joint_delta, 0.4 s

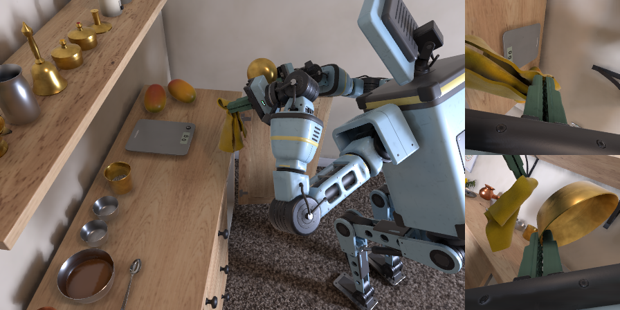R joints 98 -13 -58 80 -88 23 -82, 479 317 991, 0 99 17, 71 -12 70, 4. L joints -12 81 101 135 66 -102 -37, 393 525 1058, 73 47 -50, 42 27 86, 3. Torso joints 233. Camera -258 1027 1687, 56 -43 -71, -61 -79 0

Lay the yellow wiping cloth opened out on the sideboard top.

R502496502495503500498496 L495505495502484487519497
